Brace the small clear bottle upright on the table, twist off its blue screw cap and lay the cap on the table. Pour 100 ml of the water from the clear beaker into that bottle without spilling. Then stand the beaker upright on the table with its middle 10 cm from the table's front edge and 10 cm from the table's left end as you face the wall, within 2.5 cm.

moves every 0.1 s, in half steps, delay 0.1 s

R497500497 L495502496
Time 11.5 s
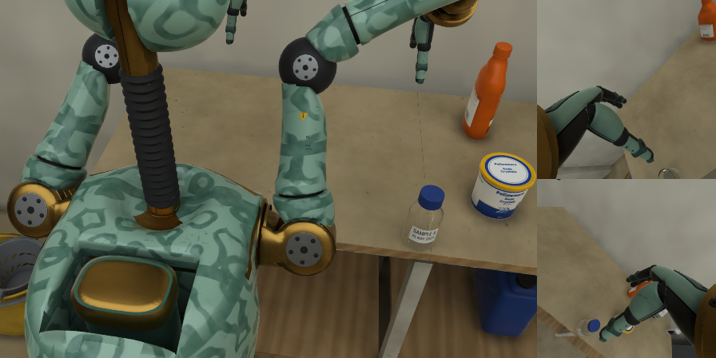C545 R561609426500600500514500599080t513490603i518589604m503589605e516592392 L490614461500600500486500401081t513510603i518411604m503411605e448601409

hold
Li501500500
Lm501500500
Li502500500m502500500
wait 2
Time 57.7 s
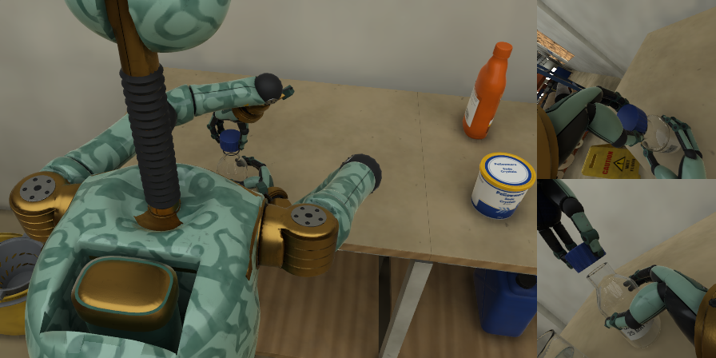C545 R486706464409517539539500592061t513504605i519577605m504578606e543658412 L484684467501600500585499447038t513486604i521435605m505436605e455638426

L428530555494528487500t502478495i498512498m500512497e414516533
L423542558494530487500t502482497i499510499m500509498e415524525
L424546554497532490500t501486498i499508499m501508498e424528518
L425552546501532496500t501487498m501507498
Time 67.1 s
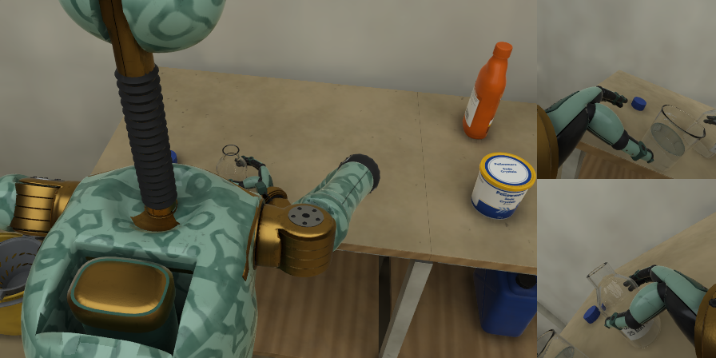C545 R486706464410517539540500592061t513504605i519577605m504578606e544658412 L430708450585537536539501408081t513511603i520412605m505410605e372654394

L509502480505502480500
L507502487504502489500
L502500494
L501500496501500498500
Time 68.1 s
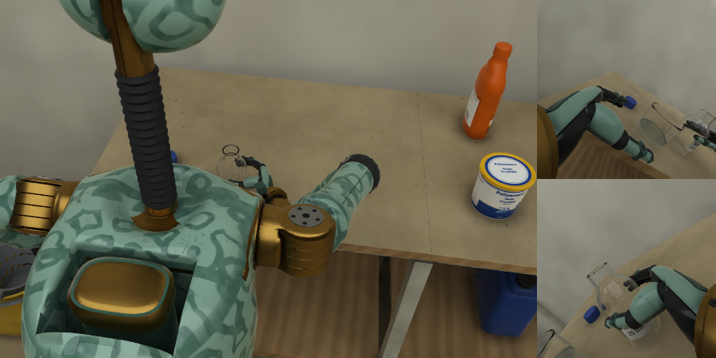C545 R486706465410517539540500592061t513504605i519577605m504578606e544658412 L432708446591521536537500407081t513511603i520412605m505410605e373658395

hold
hold
hold
hold
hold
hold
hold
hold
hold
hold
hold
hold
hold
hold
hold
hold
hold
hold
hold
hold
hold
hold
hold
hold
hold
Rt504552482i498465494m501480496
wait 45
Rm499480497
hold
hold
hold
hold
hold
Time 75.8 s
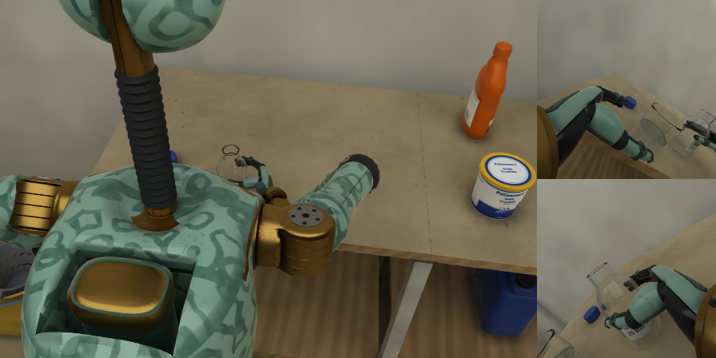C545 R486706465410517539540500592061t514504605i518577605m504578605e543658412 L432708446591521536537500407081t513511603i520412605m505410605e373658395

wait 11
L517504506
L536508513e513524511
L550510520
L558514521
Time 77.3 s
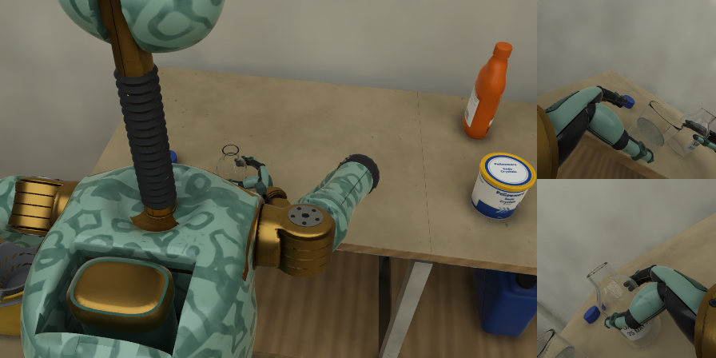C545 R486706465410517539540500592061t514504605i518577605m504578605e543658412 L436709448591521536537500407081t513511603i520412605m505410605e375661397

L557512520
L545510516
L530506511
L518504504
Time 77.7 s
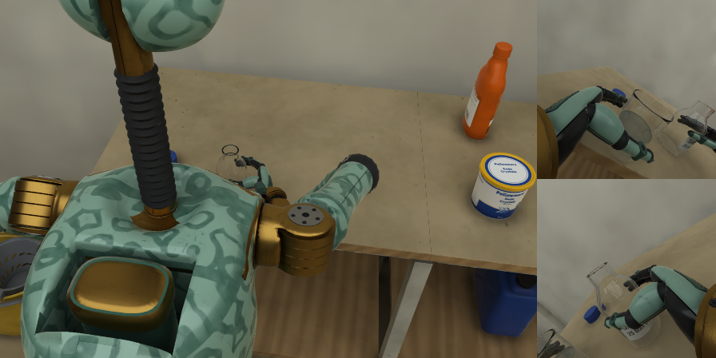C545 R486706465410517539539500592061t514504605i518577605m504578605e543658412 L447712453591521536537500407081t513511603i520412605m505410605e381668402

L508502501502500501500
Rt502552482i500465494
hold
hold
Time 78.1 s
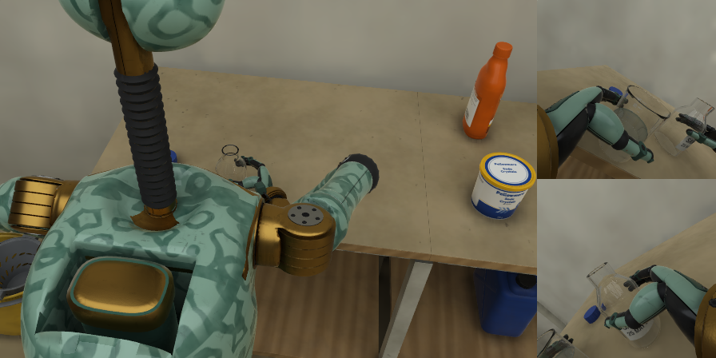C545 R486706465410517539539500592061t514504605i519577605m504578605e543658412 L450713453591521536537501407081t513511603i520412605m505410605e382669403

hold
hold
L503500497
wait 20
Lt500488502i500506501m500506500
Lt500483502i500512501m500512500
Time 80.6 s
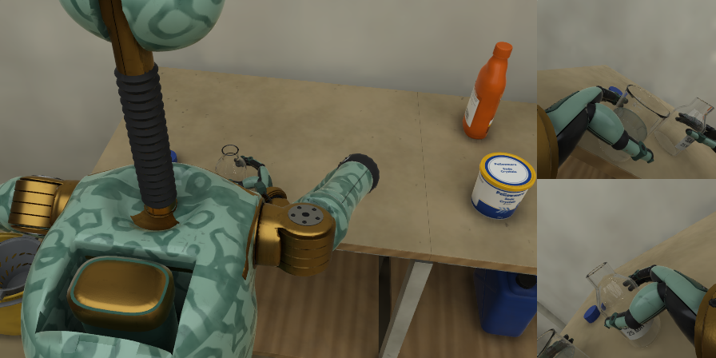C545 R486707465409517539539500592061t514504605i519577605m504578605e543658412 L450713453591521536537500407081t513511603i520412605m505410605e382669403

Rt503552482 Li500511500m500512500
Lt500495500i500497499m500512500
L501498498t500488501i500499501m500503500
Lt502468497i499511503m500512499
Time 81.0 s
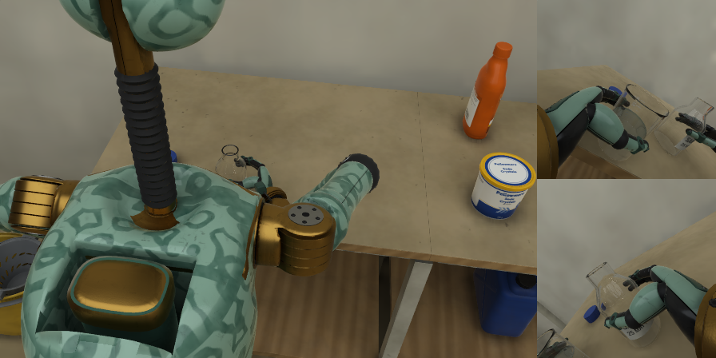C545 R486707465409517539539500592061t514504605i519577605m504578605e543658412 L450713453591521536537500407066t513499604i520420606m505421605e382669403

Lt504450488i498524502m500521497
Lt504450486i498526501m500524496
L501496498t505450484i499527500m500525495
L501484498m499525495
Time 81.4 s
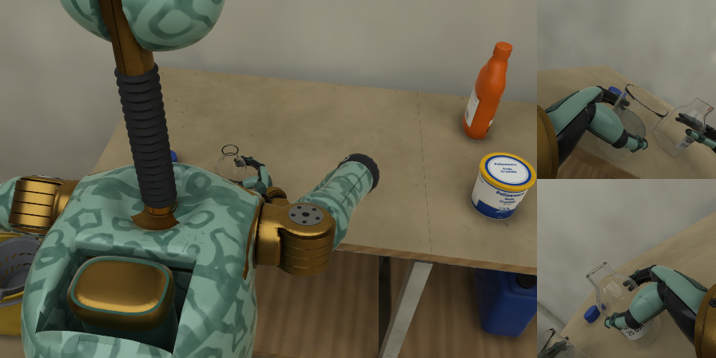C545 R486707465409517539539500592061t514504605i519577605m504578605e543658412 L450712453591521536537500407062t512496605i519420607m505422605e382669403

L505470504501502503500m499526495
L512460519503506510500
L521458537503512516500t505453486i498523500m500525495
L530462553506514519500t504459490i499519501m500520497
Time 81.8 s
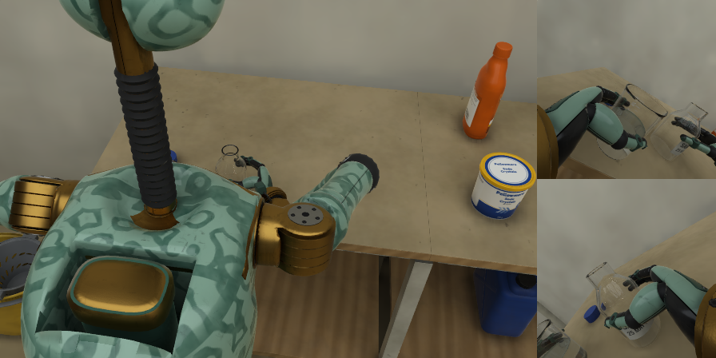C545 R485707465409517539539500592061t514504605i520577605m504578605e543658412 L451707455591523535535502406061t512495605i520420607m505422605e380666404

L536462559507514522500t504464493i499516501m500517498
L538454556505514521500t503469495i499513501m500515498
L539448546507512522500t503472496i499512501
L534452531508508524500t503474497i499511501m500515499
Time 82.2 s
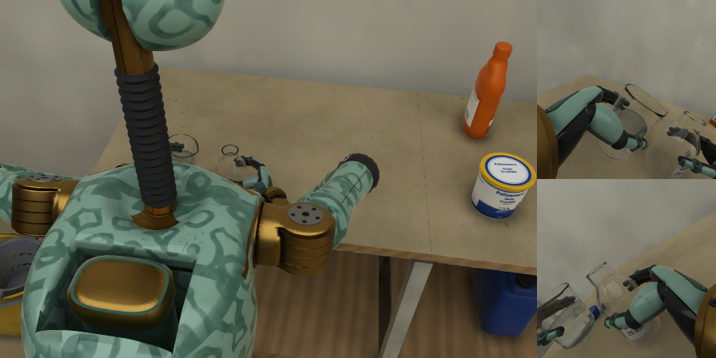C545 R486707465409517539539500592061t514504605i520577605m504578605e543658412 L458699468590536526523510403062t512495605i520420606m505421605e383661411

L528462516510504527500t503473496i500512501
L524472504512502527500t503468494i500515501m499518498
L520480497512500527500t504456489i499522501m499524496
L517484493511500529500t504452485i499525500m499527495e520478522
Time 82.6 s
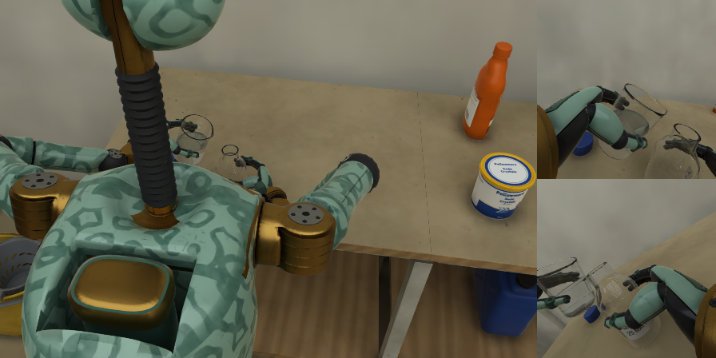C545 R486707465409517539539500592061t514504605i520577605m504578605e543658412 L464691473582551525516521404062t513495605i520420606m505421605e387653418

L515486493511500529500
L514488490510500527500i499524500
L513488492509500522500t504456488i499521501m500524496
L513490494507500517500t504456487i499524498m500525495
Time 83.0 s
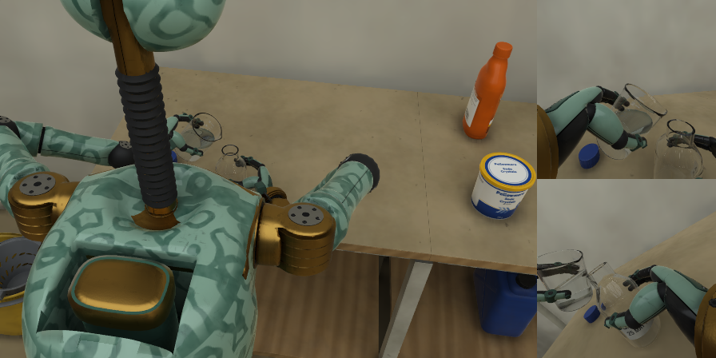C545 R486707465409517539539500592061t514504605i520577605m504578605e544658412 L467688472569566530511531406061t513494605i520420606m505421605e390647422

L510492495505500515500t503461490i499521499m500523496
L506494494505500510500t502466493i499518499m500520497
L503496497502500505500t502469495i500515500m500518498
Rt504552482i497465494 Lt501476497i500512500m500515498
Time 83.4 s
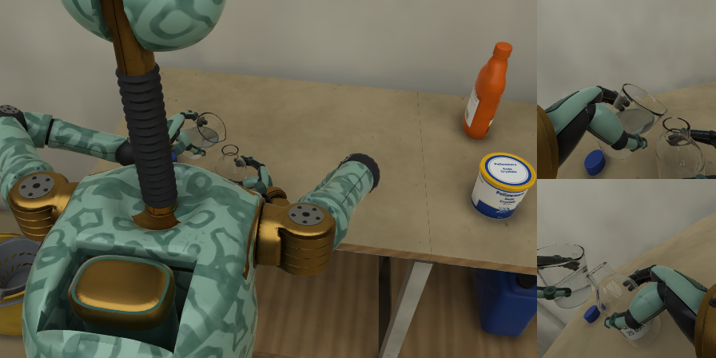C545 R486707465409517539539500592061t514504605i520577605m504578605e544658412 L469687471562572533507536407061t513495604i519422605m505421605e393645425

Lt501481498i500509500m500512499
Lt501485499i500507500m500511499
Lm500510500
L501498496t501480499i500509501m499512499
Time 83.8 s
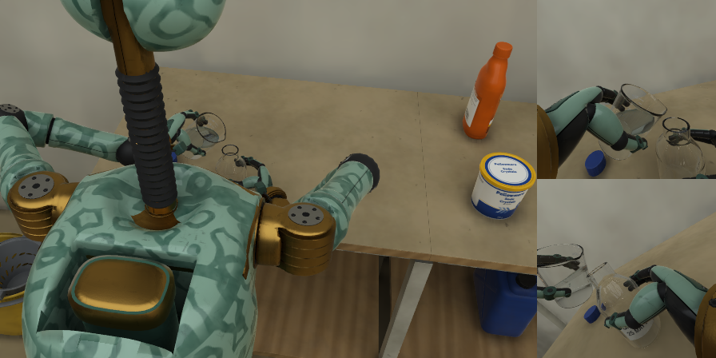C545 R486706465409517539539500592061t514504605i518577605m504578605e544658412 L469687471561572533507537407062t513496604i520422605m506422605e394644425

Lt502471496i499513500m499517498
Lt502464493i499517500m499520497
Lt503462492i499518500m500521497
Lt502463493i499517500m500520497
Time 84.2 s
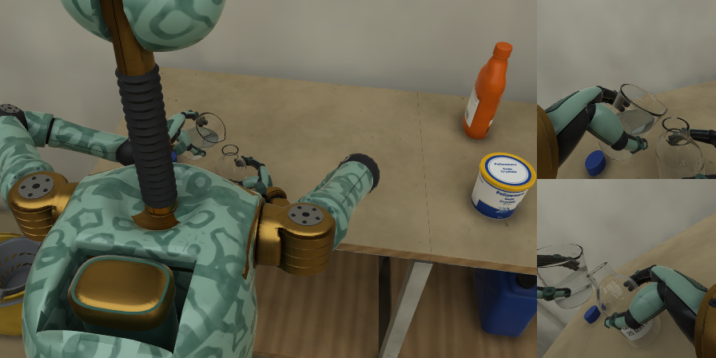C545 R486706465409517539539500592061t514504605i518577605m504578605e544658412 L469687471561572533507536407061t513496604i520423605m505422605e394644425

Lt502466494i499516500m500519497
Lt502468495i499514500m499518498
Lt502471496i500513500m499516498
Lt502473497i500512501
